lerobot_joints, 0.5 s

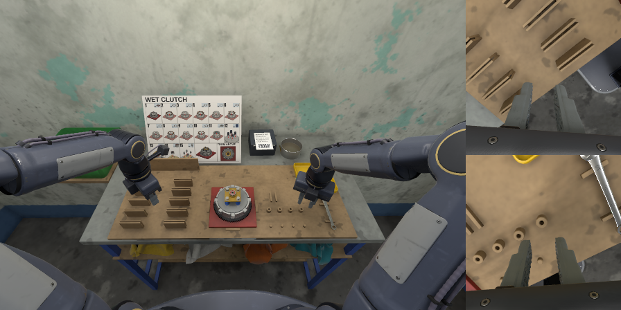R joints 6 28 0 109 -29 45 42, 433 -258 92, 0 0 -100, -45 -89 -1, 26. L joints 23 19 28 109 -34 60 -22, 413 245 164, 0 0 -100, -71 -70 0, 24. Torso joints 587. Base. Camera 53 -1 722, 70 -1 -72, -1 -100 0
{"right_j1.pos": 5.7, "right_j2.pos": 27.6, "right_j3.pos": 0.4, "right_j4.pos": 108.8, "right_j5.pos": -28.7, "right_j6.pos": 45.0, "right_j7.pos": 41.9, "right_grip.pos": 24, "left_j1.pos": 23.0, "left_j2.pos": 19.1, "left_j3.pos": 28.3, "left_j4.pos": 109.4, "left_j5.pos": -34.0, "left_j6.pos": 60.0, "left_j7.pos": -22.4, "left_grip.pos": 22, "t1.pos": 587.3, "forward.pos": 0.0, "left.pos": 0.0, "turn_left.pos": 0.0}

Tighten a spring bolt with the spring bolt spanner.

{"right_j1.pos": 24.0, "right_j2.pos": 29.1, "right_j3.pos": 2.8, "right_j4.pos": 108.0, "right_j5.pos": -32.0, "right_j6.pos": 39.7, "right_j7.pos": 4.3, "right_grip.pos": 24, "left_j1.pos": 22.9, "left_j2.pos": 19.2, "left_j3.pos": 28.3, "left_j4.pos": 109.4, "left_j5.pos": -34.0, "left_j6.pos": 60.0, "left_j7.pos": -22.3, "left_grip.pos": 22, "t1.pos": 587.3, "forward.pos": 0.0, "left.pos": 0.1, "turn_left.pos": 0.0}
